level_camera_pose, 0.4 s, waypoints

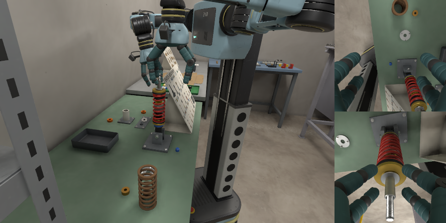R -47 203 781, 25 97 -9, 34 0 94, 31, tips 19 -24 131, 19 23 131, -19 24 131, -19 -24 131. L 14 118 516, 0 100 1, -96 0 26, 77, tips 19 47 131, 19 -47 131, -19 -47 131, -19 47 131. Base. Camera 511, 1 40 92, 100 -3 0
R488551445525597491534500594031t500500500i500500500m500500500r500500500 L503530379500600501404500526077t500500500i500500500m500500500r500500500 B500500500

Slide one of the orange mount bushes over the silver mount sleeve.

R486551446524597491534500594032i500501500 L504530379500600500404500526077
